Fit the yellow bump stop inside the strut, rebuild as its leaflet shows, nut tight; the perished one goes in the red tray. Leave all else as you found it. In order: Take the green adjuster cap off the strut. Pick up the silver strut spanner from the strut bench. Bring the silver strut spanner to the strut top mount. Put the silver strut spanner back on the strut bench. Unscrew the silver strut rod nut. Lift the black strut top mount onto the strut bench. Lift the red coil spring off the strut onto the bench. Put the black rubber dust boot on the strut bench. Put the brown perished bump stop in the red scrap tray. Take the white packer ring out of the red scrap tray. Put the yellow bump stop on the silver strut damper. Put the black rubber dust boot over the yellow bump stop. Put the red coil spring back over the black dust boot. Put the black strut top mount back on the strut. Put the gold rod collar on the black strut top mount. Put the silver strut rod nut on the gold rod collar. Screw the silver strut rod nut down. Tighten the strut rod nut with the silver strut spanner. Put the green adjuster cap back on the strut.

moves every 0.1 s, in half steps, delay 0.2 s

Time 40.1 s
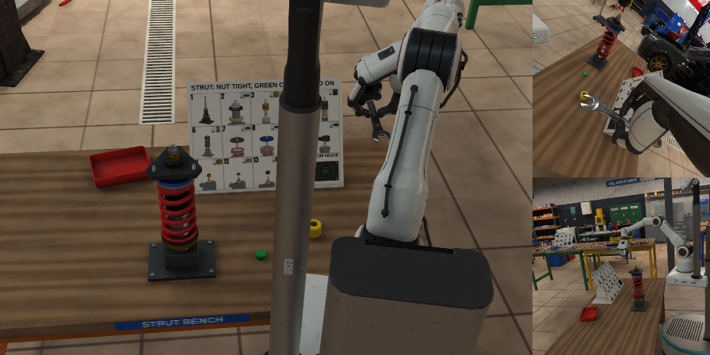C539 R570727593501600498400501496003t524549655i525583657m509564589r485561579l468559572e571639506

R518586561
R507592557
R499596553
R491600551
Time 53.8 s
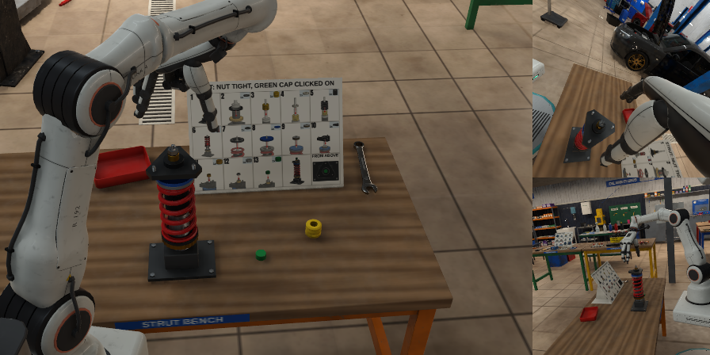C539 R453689535494600495405496531136t521486675i533645678m509649678r486557594l470556584e434622447

R500534500t500513500i501492499m500488500
R500534498t500514500i501489500m500488500
R500530498t500515500i500489500m500488500
R498528498502502500500t500513500i500488500m500488500
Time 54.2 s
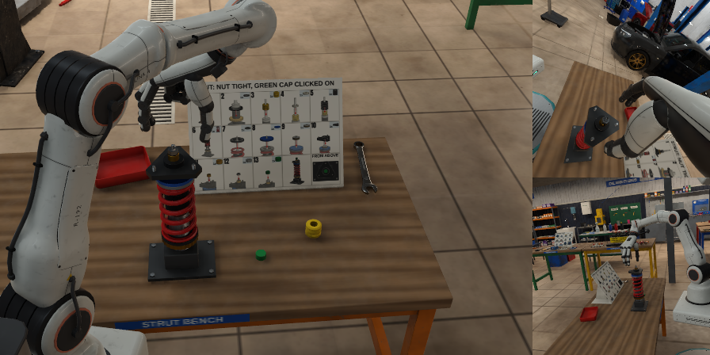C539 R453698536494600495405496531102t521507676i534631678m509631678r486557594l470556584e434622448

R498522498t500510500i500489500m500488500
R499518496t500509500i500488500m500488500
R499510496t500508500i500488500m500488500
Rt500508500i500488500m500488500
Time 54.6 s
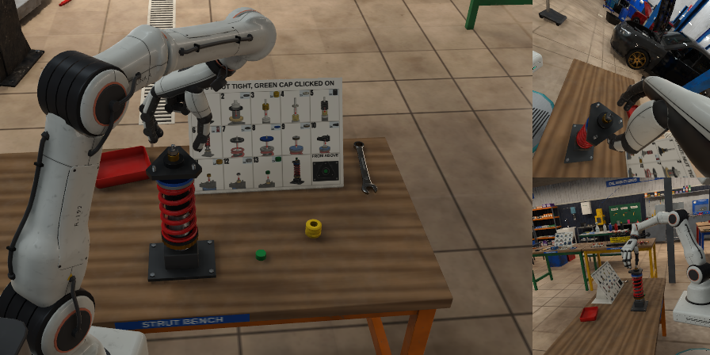C539 R453704536494600495405496532071t521523676i534616678m509616678r486557594l470556584e435622448

Rt500508500i500488500m500488500
Rt500508500i500487500m500488500
Rt500509500i500487500m500488500
Rt500509500i500493500m500490500
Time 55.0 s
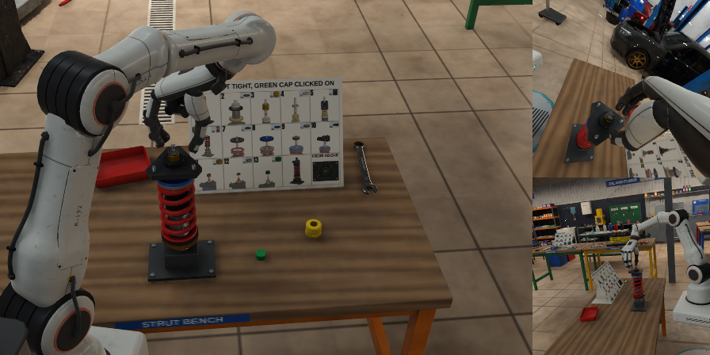C539 R453705535494600496405496532046t521533676i534601678m509600678r486557594l470556584e435622448

Rt500508500i500494500m500495500
Rt500503500m500497500
Rt500499500i500498500m500499500
Rt500503499i499497499m500497499r500500499l500500499
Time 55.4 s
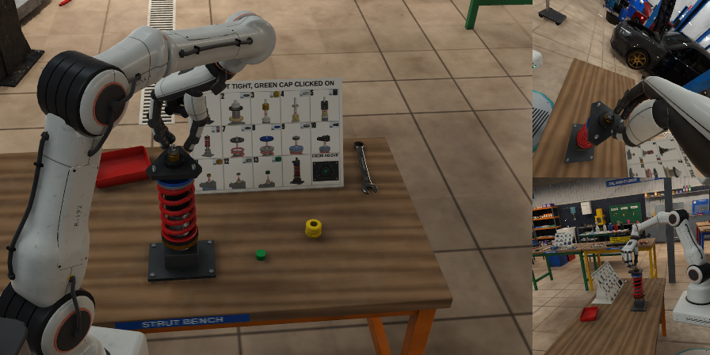C539 R453705535494600496405496532025t521543677i534590678m509589678r486557594l470556584e435622448

Rt500502500i500499500m501500500r500500501l500500501
Rt500503500i500498500m500499500r501500500l501500500
Rt500505499i500498499m500498499r500501497l501500498
Rt500499500i500501500m500501500r500501500l501500500
R502498498t500499500r500500501l500500501
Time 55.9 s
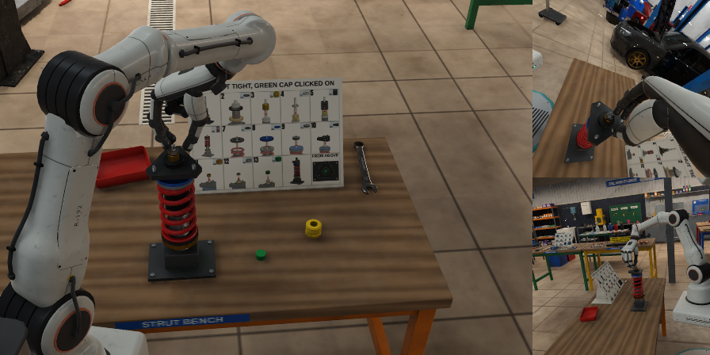C539 R453705535494600496405496532021t522545676i534587678m509587678r486557594l470556585e435622448

R511500494
R515502485
R498498449
R472494419
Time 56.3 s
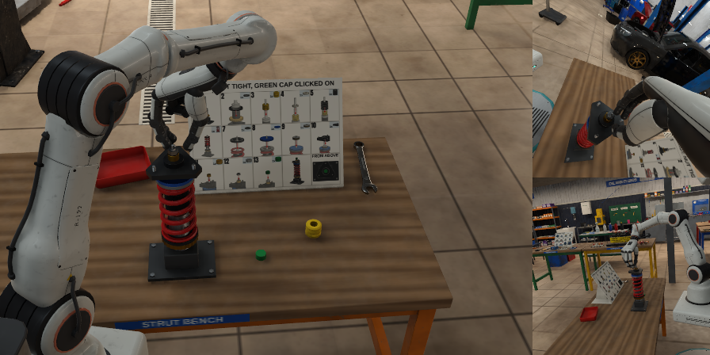C539 R454705535494600496405496532021t521546676i534588678m509588678r486557594l470556585e435622448

R456494438i500493498
R455494491
R485500554i500499500m500498500
R515504583i500501500
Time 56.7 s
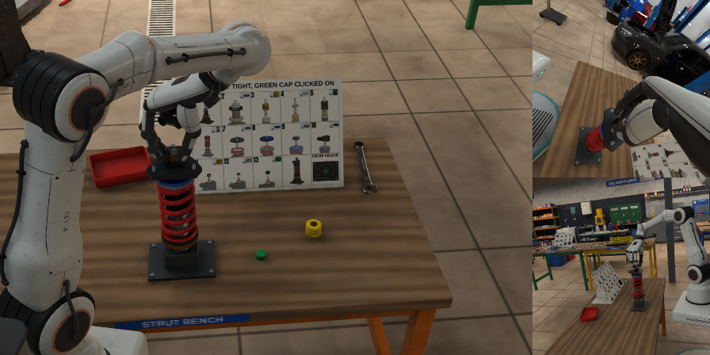C539 R450704524494600497405496532022t522545676i534588678m509590678r486557594l470556585e429618439

R541506558
R543504509t492507499
R520498443
R485494413
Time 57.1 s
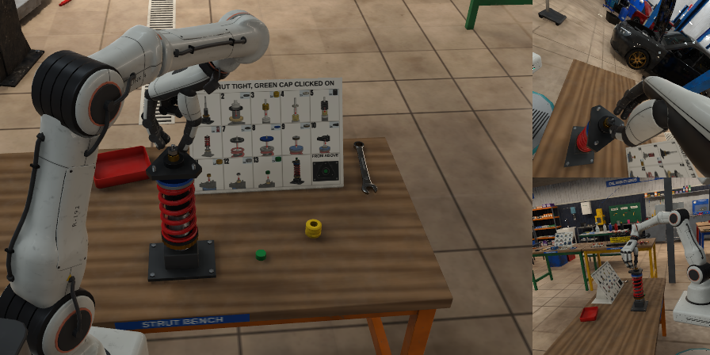C539 R451705536494600495405496532023t523543677i534588678m509588678r486557594l470556585e434622448

R462494439t501500500i500494499
R457496491m500495498
R481502553
R515504583
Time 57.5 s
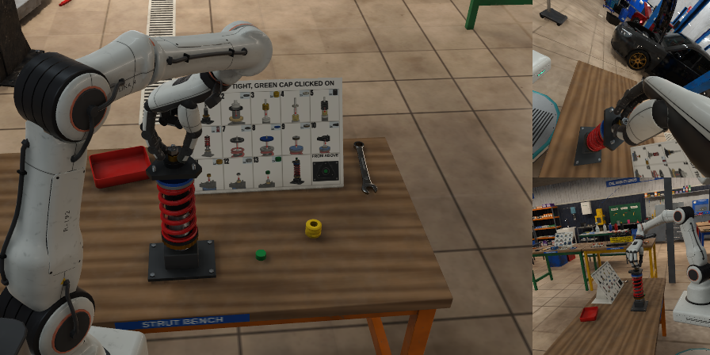C539 R450704524494600497405495532023t521545677i534588678m509590679r486557594l470556585e429618439

R542506556i500501500
R542504503t493507498
R518496444t499502499
R481492414
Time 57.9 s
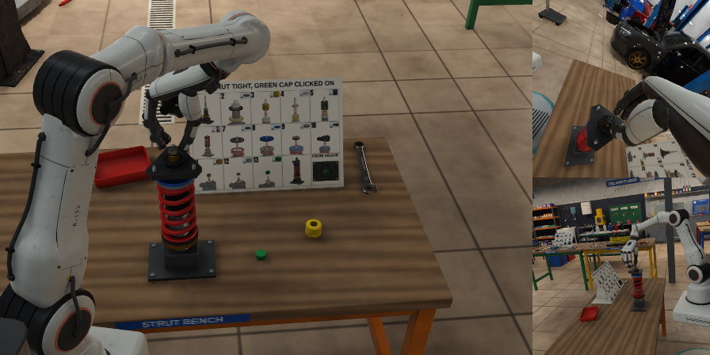C539 R452705536494600495405496532023t522543677i534588678m509588678r486557594l470556585e434622449

R459492440t501499500i499494499
R457496491
R485502552
R520504582
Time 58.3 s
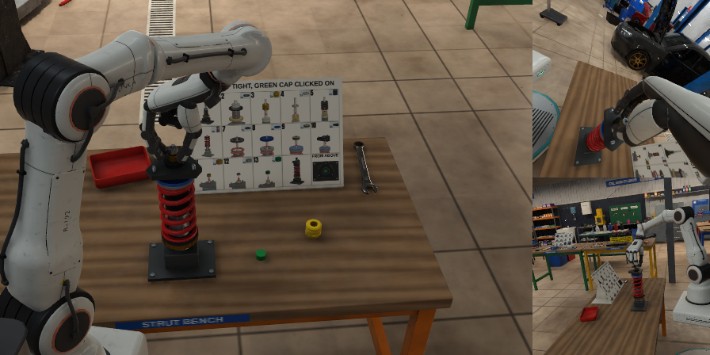C539 R450704524494600497405495532022t521545676i534589678m509589678r486557594l470556585e429618439

R544506556
R544504503t495506499
R518498441t499502500
R481492412
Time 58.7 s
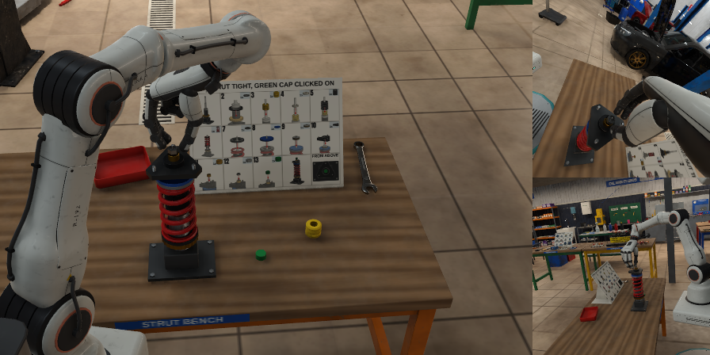C539 R452705536494600495405496532023t522543676i533588678m509588678r486557594l470556585e434622449

R460494439i500492498
R457496491
R483500554i500499500
R518502581i500501500
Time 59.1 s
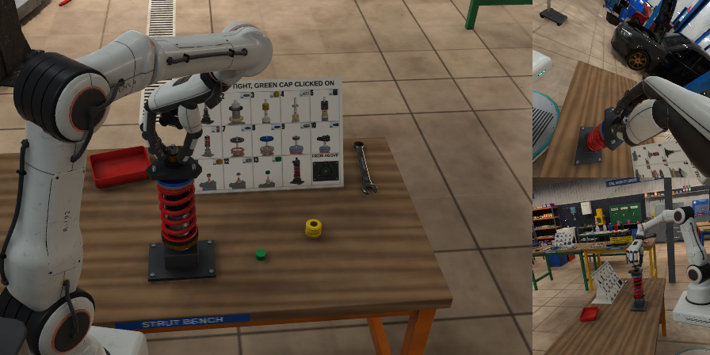C539 R450704524494600497405495532023t521545676i534588678m509590678r486557594l470556585e429618439

R542506556
R542506505t496505499i500501500
R518496444
R483488415
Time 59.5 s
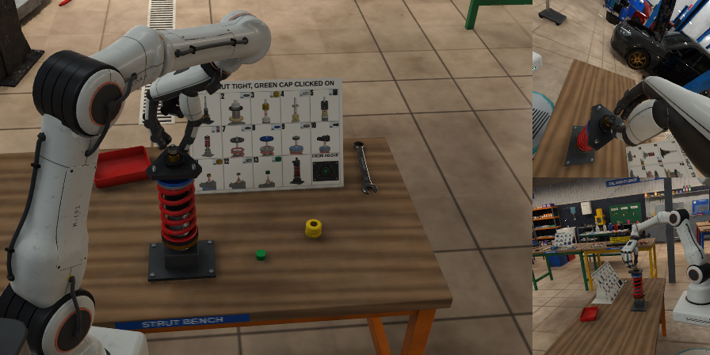C539 R452705536494600495405496532023t521544677i534588678m509588678r486557594l470556585e434622448

R458488436t501500500i500492499
R456494487i500497500
R481500551
R515504583i500501500
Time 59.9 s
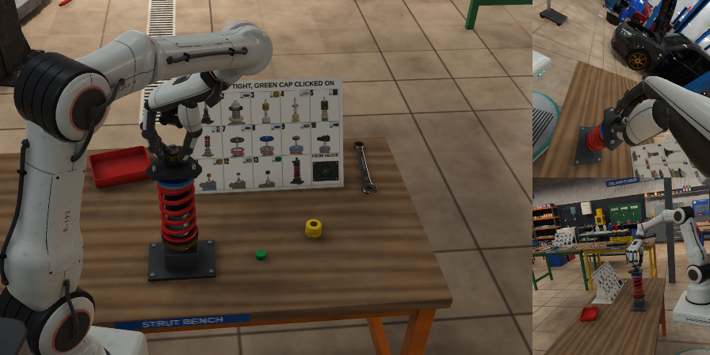C539 R450704524494600497405495532023t521545677i534588678m509590678r486557594l470556585e429618439

R541506558t497501500
R542504507t494506499
R516496444t499502500
R481490412
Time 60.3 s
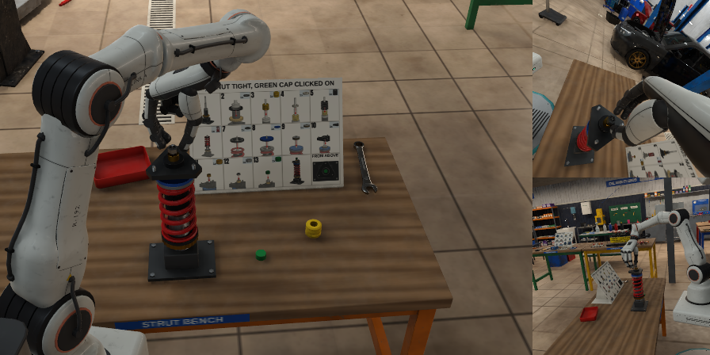C539 R452704536494600495405496532023t522543677i534588678m509588678r486557594l470556585e434622448

R460492439t501500500i499494499
R457496491
R484500550
R514504579
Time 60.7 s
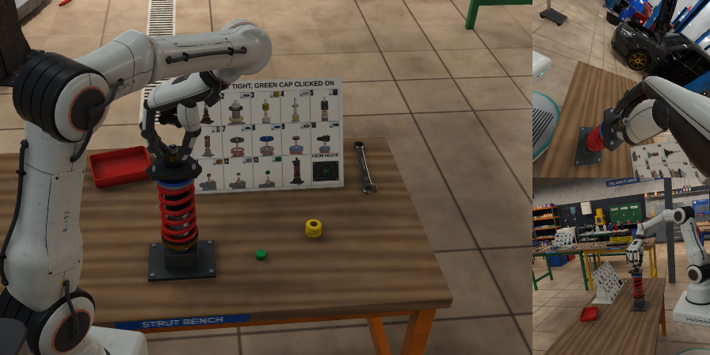C539 R450704524494600497405495532022t521545677i534589678m509590678r486557594l470556585e429618439

R518504559t496501499
R503502525t493507498
Rt498502499
Rt499500500
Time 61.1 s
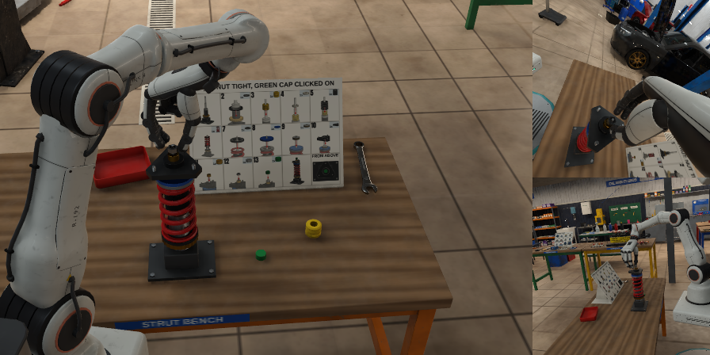C539 R450704536494600495405496532023t522543677i533588678m509588678r486557594l470556585e433622448

Rt501500500
hold
R513498495
R535500489
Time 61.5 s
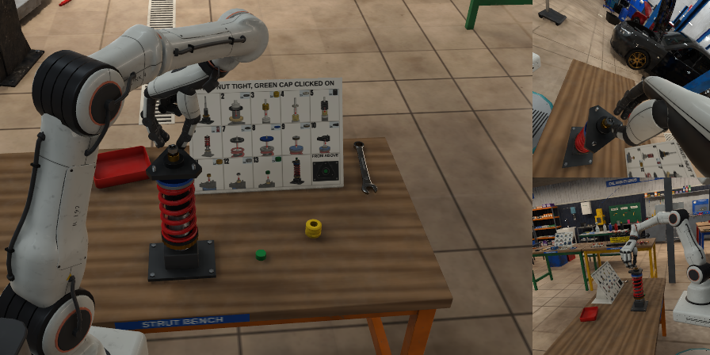C539 R450704536494600495405496532021t521545676i533588678m509588678r486557594l470556585e433622448

R530500461
R500498422
R469496422
R454496466i500495498
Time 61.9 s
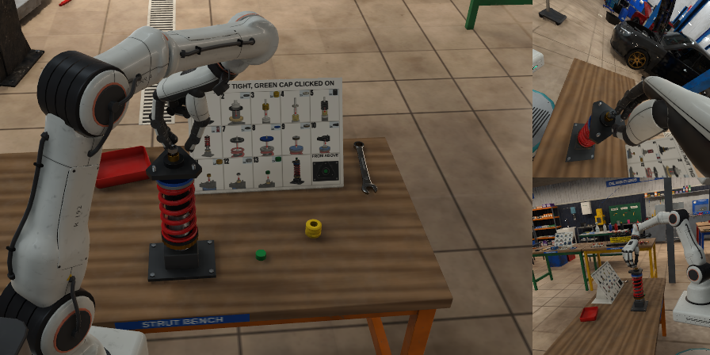C539 R454704533493600496405495532023t521545676i533592679m509588678r486557594l470556585e434622447

R468500524i500499499m500495498
R499504573m500499500
R530504574
R544502534t493504499m500501500
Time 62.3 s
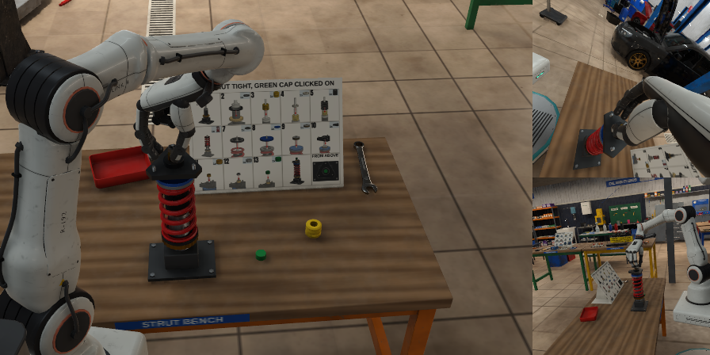C539 R447704526495600496405496532021t521545676i533587677m509588678r486557594l470556585e429618439

R532498476
R499492426
R471492424500500498500
R456492464t501500500i500494499m500499500
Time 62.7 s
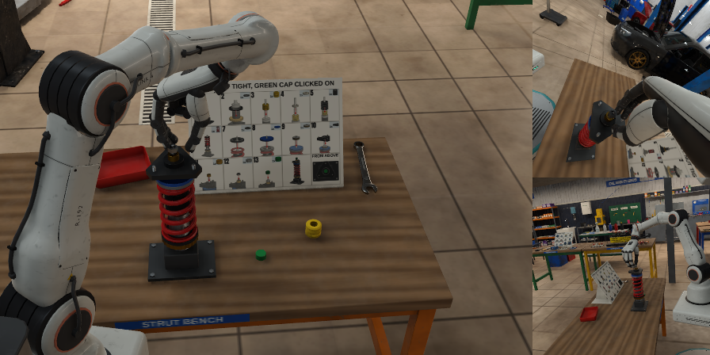C539 R454704533493600495405495532024t521545676i533591678m509588678r486557594l470556585e435622447

R469496522i500499500m500495499
R499500571
R530502570i500501500m500499500
R546504534t493505499
